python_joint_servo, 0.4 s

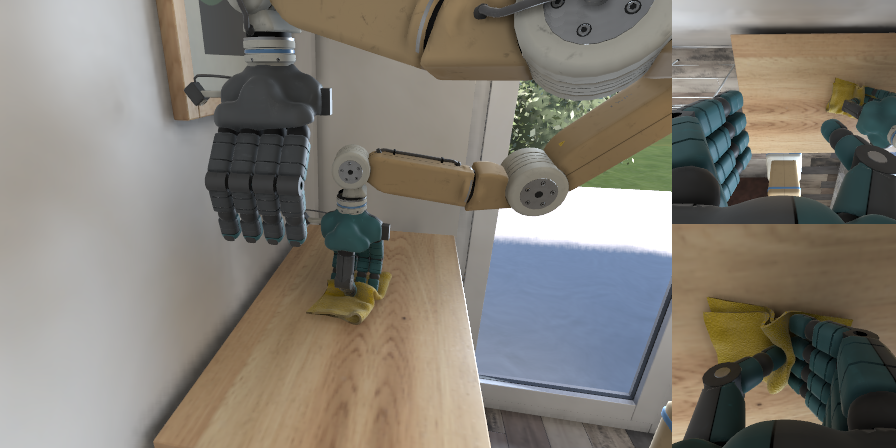R joints 42 11 59 10 -99 102, 625 -257 980, 0 -5 -100, -11 -99 5, 1, tips 0 -10 176, 43 17 182, 14 17 182, -14 17 182, -43 17 182. L joints 86 -2 26 15 -105 114, 685 -5 1245, 0 0 -100, 0 -100 0, 99, tips 0 64 181, 43 -61 184, 14 -61 184, -14 -61 184, -43 -61 184. Torso joints 724. Camera 506 472 1423, 19 -91 -38, -98 -20 0
right.servo_j([0.727, 0.184, 1.027, 0.168, -1.733, 1.785])
right.gripper.move(0.001)
right.move_thumb(0.000, -0.010, 0.176)
right.move_index(0.043, 0.017, 0.182)
right.move_middle(0.014, 0.017, 0.182)
right.move_ring(-0.014, 0.017, 0.182)
right.move_little(-0.043, 0.017, 0.182)
left.servo_j([1.494, -0.038, 0.459, 0.269, -1.838, 1.998])
left.gripper.move(0.099)
left.move_thumb(0.000, 0.064, 0.181)
left.move_index(0.043, -0.061, 0.184)
left.move_middle(0.014, -0.061, 0.184)
left.move_ring(-0.014, -0.061, 0.184)
left.move_little(-0.043, -0.061, 0.184)
torso.move(0.724)

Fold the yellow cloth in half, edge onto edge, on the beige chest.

right.servo_j([0.730, 0.190, 1.056, 0.193, -1.765, 1.792])
right.gripper.move(0.000)
right.move_thumb(0.000, 0.001, 0.171)
right.move_index(0.043, 0.010, 0.180)
right.move_middle(0.014, 0.010, 0.180)
right.move_ring(-0.014, 0.010, 0.180)
right.move_little(-0.043, 0.010, 0.180)
left.servo_j([1.494, -0.038, 0.461, 0.269, -1.839, 1.998])
